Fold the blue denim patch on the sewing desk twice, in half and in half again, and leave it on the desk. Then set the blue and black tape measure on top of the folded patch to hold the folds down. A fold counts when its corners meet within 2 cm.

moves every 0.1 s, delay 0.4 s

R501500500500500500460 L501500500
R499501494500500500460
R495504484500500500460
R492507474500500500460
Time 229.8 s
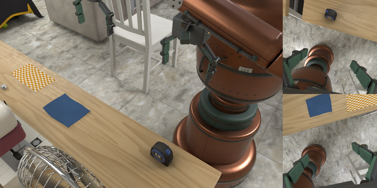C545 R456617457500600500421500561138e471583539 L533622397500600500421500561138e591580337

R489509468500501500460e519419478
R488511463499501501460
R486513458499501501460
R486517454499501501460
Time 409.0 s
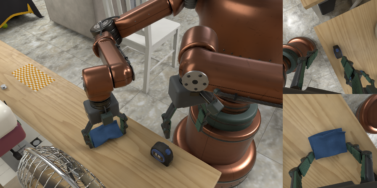C545 R468677375500600500588500547110e464628463 L528638354500600499403500476085e610580327

R500501500500500500490
hold
R500502500500500500492
R500502501
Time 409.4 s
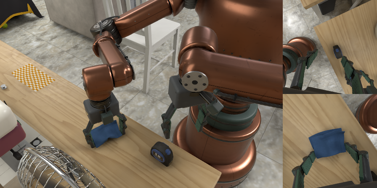C545 R468676375500600500588500547098e464628463 L528639354500600499403500476085e610580327

R500502501500500500493
R500502501
hold
R500502500500500500495
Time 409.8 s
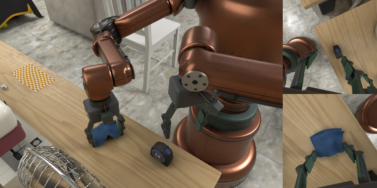C545 R468676375500600500588500547089e464628463 L528639354500600499403500476085e610580327

hold
R500502500
hold
R500502501500500500494
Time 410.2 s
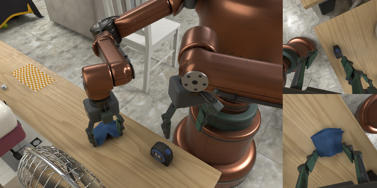C545 R468676375500600500588500547081e464628463 L528639354500600499403500476085e610580327

hold
R500502501
hold
R500502501500500500495
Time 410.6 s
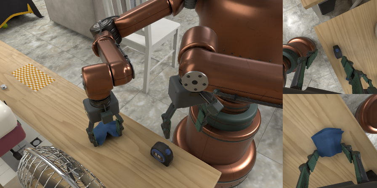C545 R468675375500600500588500547076e464628463 L528639354500600499403500476085e610580327

hold
R500502500
hold
hold
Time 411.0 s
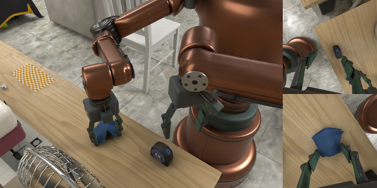C545 R468675375500600500588500547071e464628463 L528639354500600499403500476085e610580327

hold
R500501500500500500490
R500501500500500500490
R500501500500500500490
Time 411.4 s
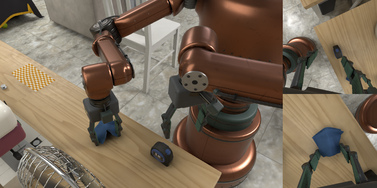C545 R468675375500600500588500547069e464628463 L528639354500600499403500476085e610580327

R500501501500500500492
hold
hold
hold
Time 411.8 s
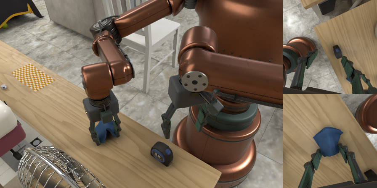C545 R468675375500600500588500547059e464627462 L528639354500600499403500476085e610580327

hold
hold
hold
hold
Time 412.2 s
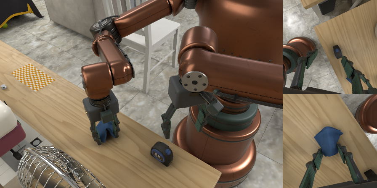C545 R468675375500600500588500547052e464627463 L528639354500600499403500476085e610580327

hold
hold
hold
hold
